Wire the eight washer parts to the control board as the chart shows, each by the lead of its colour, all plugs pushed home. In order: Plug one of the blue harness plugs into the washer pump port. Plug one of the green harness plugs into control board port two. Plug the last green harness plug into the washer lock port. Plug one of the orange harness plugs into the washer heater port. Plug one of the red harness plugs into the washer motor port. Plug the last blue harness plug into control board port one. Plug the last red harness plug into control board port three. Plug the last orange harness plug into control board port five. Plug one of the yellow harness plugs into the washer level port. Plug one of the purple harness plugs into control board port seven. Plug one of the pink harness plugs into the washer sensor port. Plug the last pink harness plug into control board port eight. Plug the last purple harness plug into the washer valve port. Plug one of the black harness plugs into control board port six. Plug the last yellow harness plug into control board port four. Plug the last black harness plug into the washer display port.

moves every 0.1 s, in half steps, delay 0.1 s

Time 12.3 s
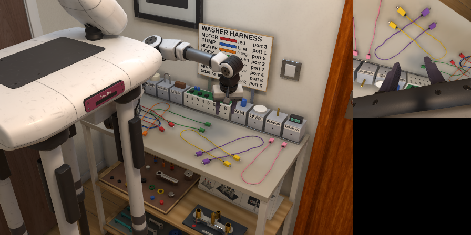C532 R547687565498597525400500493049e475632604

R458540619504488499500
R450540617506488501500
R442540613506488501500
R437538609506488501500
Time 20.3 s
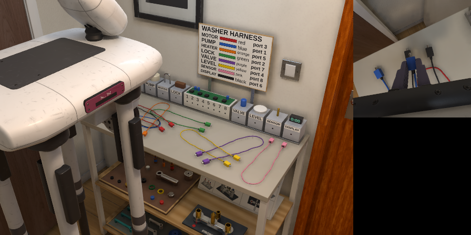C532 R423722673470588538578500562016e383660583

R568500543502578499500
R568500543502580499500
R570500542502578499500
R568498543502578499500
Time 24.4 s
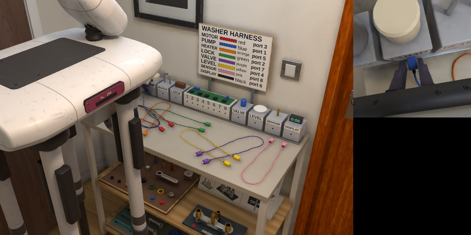C532 R460729699528587541582500443024e399670596

R494472485500502500500
R495462475500504500506
R506460459500512500500
R524468442500522500500
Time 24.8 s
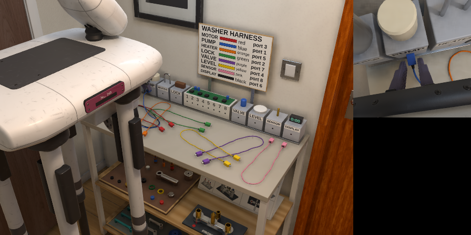C532 R459723695529587540581500441024e394667593

R545480425500534500500
R564490412497544499500
R576496406497550499500
R581500406498552501500
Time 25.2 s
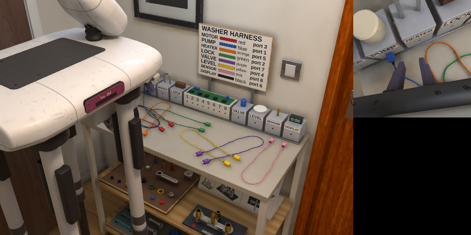C532 R469719679538587531564500423030e390667590

R580502401498552501500
R578502398498552501500
R579502397498554501500
R581504398498554501500
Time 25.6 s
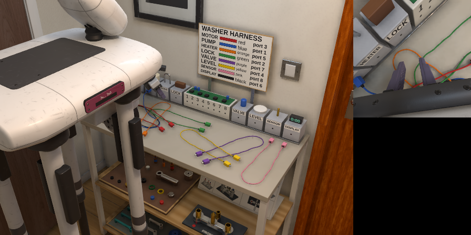C532 R483719661545587518537500407030e390668589

R583504399497554499500
R583502399497552499500
R584500403500552500500
R582502407500552500500
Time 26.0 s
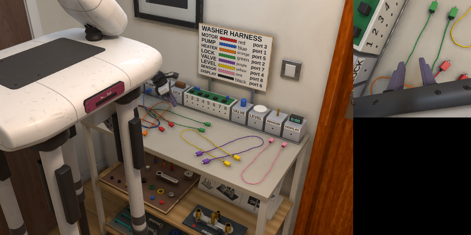C532 R502720638548588497495500400030e396670595

R577510411500548500500e552514532
R571516417498544501500e553516531
R558522429498536501500e550518526
R545524445500528500500
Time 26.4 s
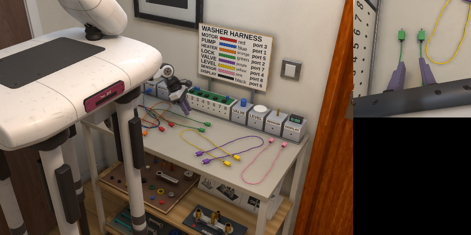C532 R518722620544588482463500407030e407672601

R527520465500518500500
R515514480500510500500
R506508491
hold
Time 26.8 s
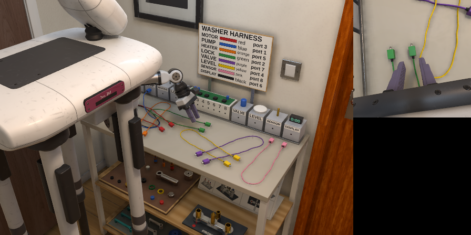C532 R523726613541588477452499412030e411674603

R500500500500500500500
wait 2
R502504499
R507510495500502500500
R516522491500504500500
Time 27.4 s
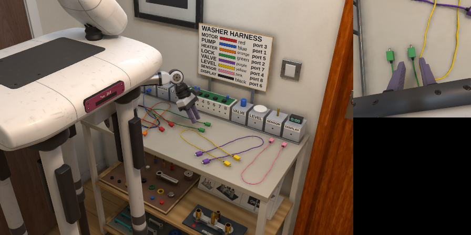C532 R523727612541588477452499412030e411675603

R521532488500504500500
R523536487500504500500
R522536490500504500500
R519528492500504500500
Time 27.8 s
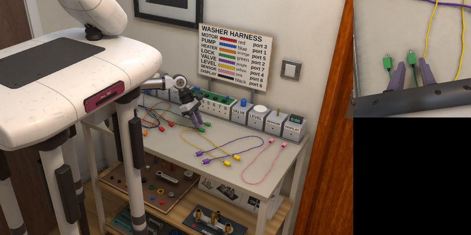C532 R528733610540588475449499414030e415678604

R513518494
hold
R502502499
hold
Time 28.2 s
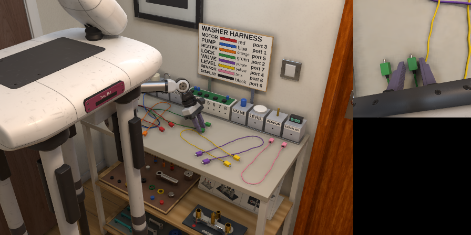C532 R529736609540588475448499415030e417679605

R500500500500502500470
hold
hold
hold
hold
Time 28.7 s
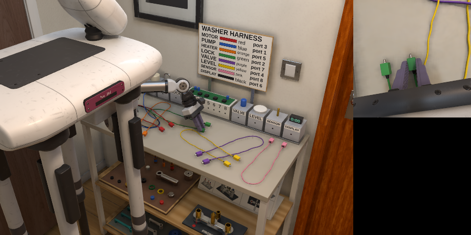C532 R529736609540588475447499415016e417679605

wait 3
R499490503
R498478504
R497462509500498500500
R495448513500494500500
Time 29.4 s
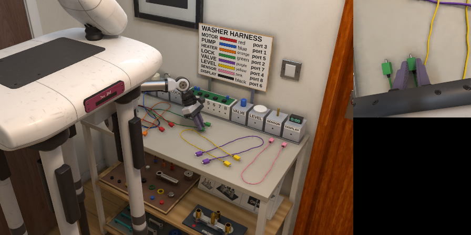C532 R529733609540588475447499415016e417677605

R490446524500482500500
R483452536500466500500
R479468554499448498500
R476480567499434498500
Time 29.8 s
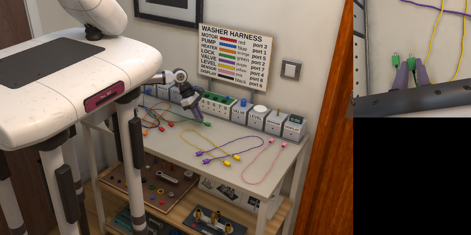C532 R527723615544588482463499407016e412671604

R473492574499424498500e464484483
R472496575502420499500e471484486
R472496575502420499500
R470494576502420499500
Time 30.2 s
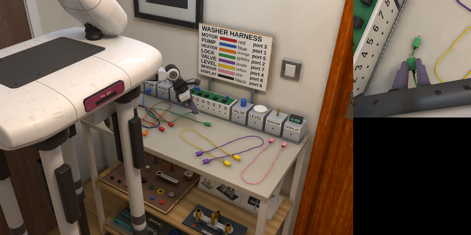C532 R521721631548588507515499401016e406668601

R472494575500420500500
R473496574502422499500
R478506566502430499500
R484516555502442499500
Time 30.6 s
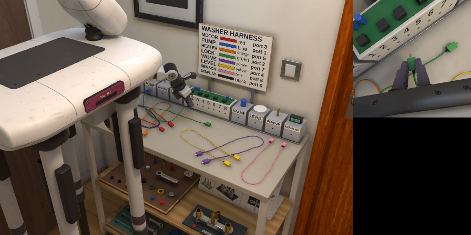C532 R516720647538587531564499424016e407664602

R492526537500460500500
R500532524500476500500
R502530513
R503522508500496500500
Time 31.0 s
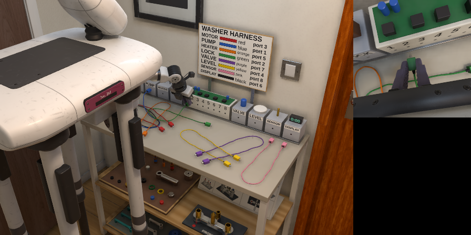C532 R514726654529587540582499442016e411667604

hold
hold
hold
R500500500
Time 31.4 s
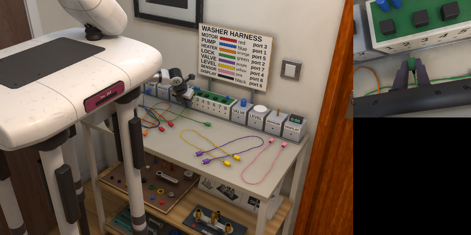C532 R514728655529587540582499443016e411668604

R502500503
R505500507
R508502509
R507502510
R507502510
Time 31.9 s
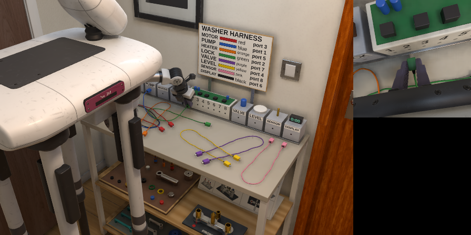C532 R516728656529587540582499443016e413668605

R506502508
R506500508
R506500508
R507500510
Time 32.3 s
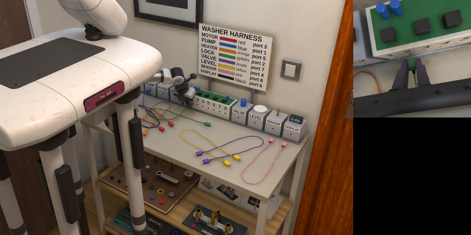C532 R517728658529587540582499443017e415668605

R510502510
R510502510
R511502512
R511502516502500499500
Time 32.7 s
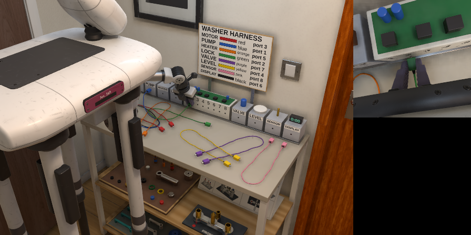C532 R517728659528588539582499443016e416668606

R511502516
hold
hold
R507502507505500497500
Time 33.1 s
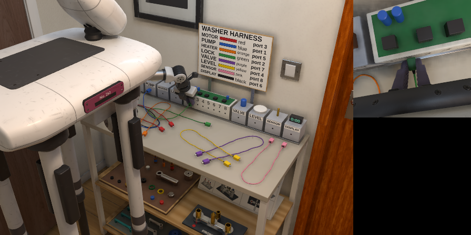C532 R518728659527588539582500443016e417668606

R504504502505500497515
R503504501505500497507
hold
hold
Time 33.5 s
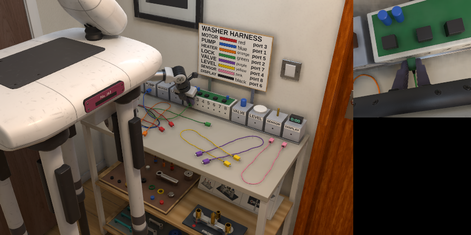C532 R518728659527587540583500444016e417668606

R500500500
R498492497
R495484493
R493472486500504500500
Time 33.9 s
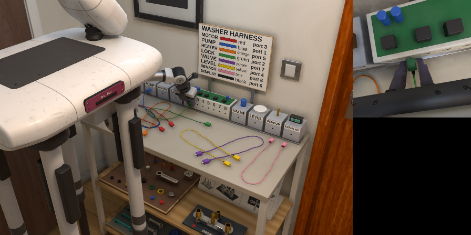C532 R518727659528587541582500443023e416668606

R491462480500508500506
R494460470500522500500
R503470462498538501500
R514484457498556501500
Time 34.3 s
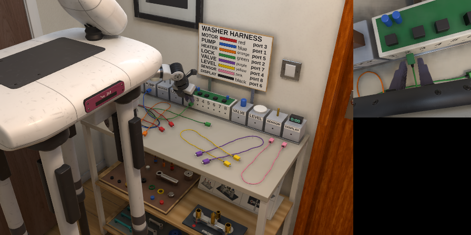C532 R517720654532587538576500435023e411664604

R523494452498572501500
R526500453498582501500
R528504452498586501500
R528506449500586500500e516532506
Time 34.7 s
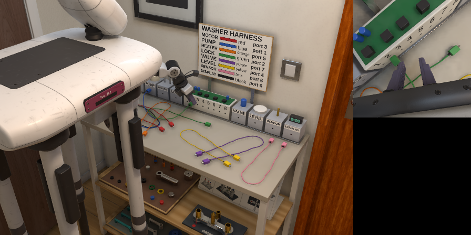C532 R521719644545588517535500406029e410666603

R528506449500586500500e530534511
R528510449500580500500
R527516447500572500500
R525522451500558500500
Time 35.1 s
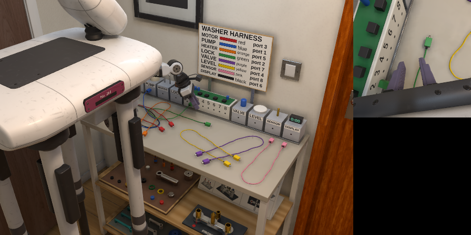C532 R527721633547588489478500403029e416672606

R522524458501542502500
R516522470501524502500
R509518482500512500500
R504510492
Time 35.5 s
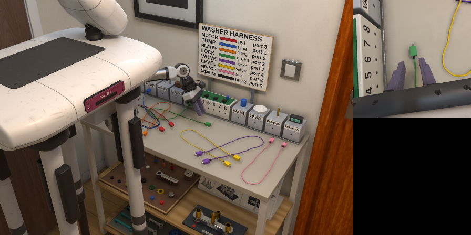C532 R531725625542588478453500412029e421675607

R501504497500502500500
hold
hold
R502504499
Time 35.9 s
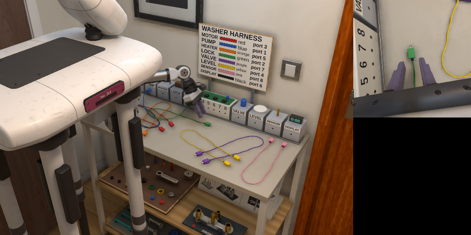C532 R531726625542588477452500412029e421675607

R506512498500502500500
R513524494500504500500
R519534492500504500500
R522540490500506500500
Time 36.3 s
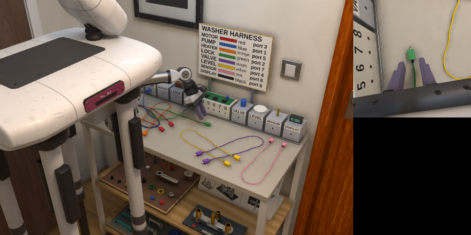C532 R533730624541588476450500413029e423677607

R523538491500506500500
R517530493
R511520495500502500500
R504510499
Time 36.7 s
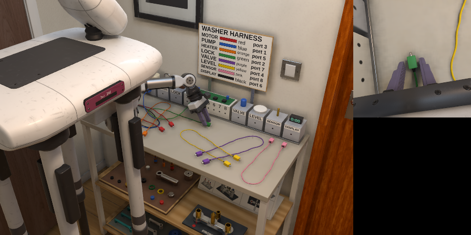C532 R537737622540588475447500415029e427680608

hold
hold
R500500500500500500470
hold
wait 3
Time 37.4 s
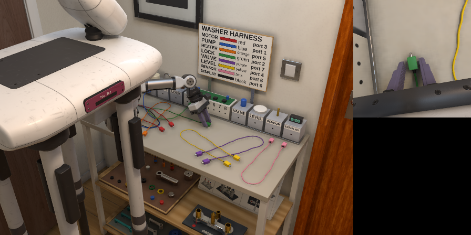C532 R537737622540588475447500415029e427680608

hold
hold
hold
R500490500
R498480501
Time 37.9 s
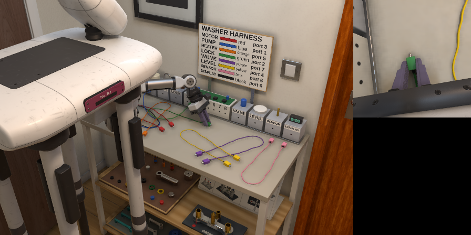C532 R537737622540588475447500415016e427680608

R495462503
R491450508500498500500
R481444518500490500500
R470448528500478500500
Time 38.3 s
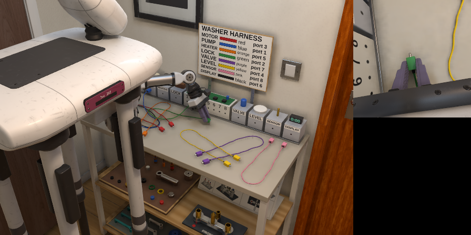C532 R536729623541588475448500415016e425675608

R456460542499462498500
R445474555499448498500
R433486565499438498500
R428492572500430500500
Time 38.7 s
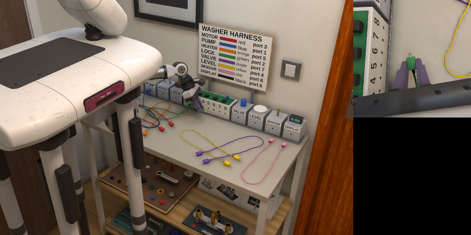C532 R526722633547588488475500403016e413671604

R425494574500426500500
R425496574500426500500e446488471
R425496574502426499500e452486472
R425496574502426499500
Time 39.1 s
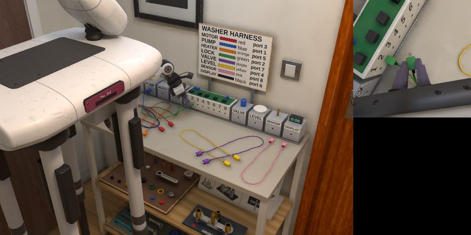C532 R511720648547587512526499404016e402668599

R427498570502426499500
R432504567500430500500
R446514559500442500500
R461526549500454500500
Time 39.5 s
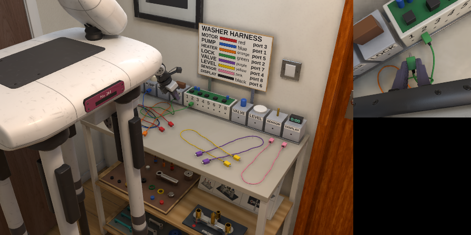C532 R497721663536587534569499428016e398665596

R478534532502470499500
R491536518503484501500
R500528510501494502500
R503518505
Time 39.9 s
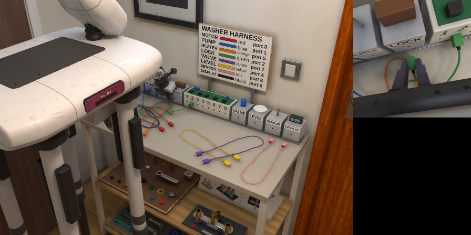C532 R492726669529587540581499442016e399667597

hold
R500504500
hold
hold
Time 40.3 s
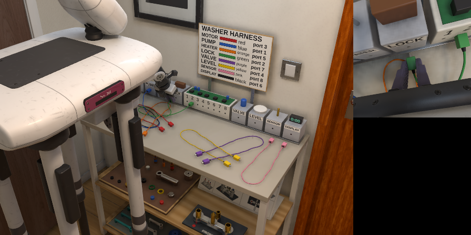C532 R493729669528587541582500443017e400668597

hold
hold
hold
hold
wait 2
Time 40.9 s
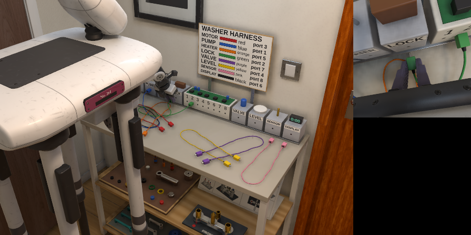C532 R493729669528587540582500442016e400668597

hold
R503498505
R506498508
R507500510
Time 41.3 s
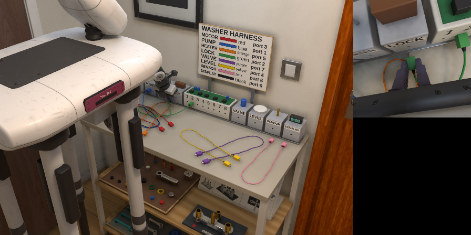C532 R493729670528587540582500442016e400668597

R507500507
R507500507
R507500507
R507502510
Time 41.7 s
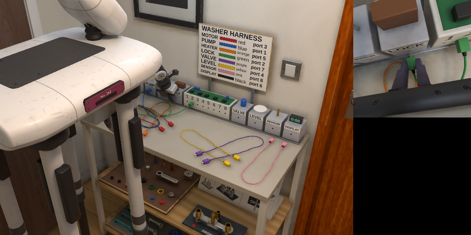C532 R495729671528587540582500442016e402668599

R507502510
R507500510
R508500512
R509500513
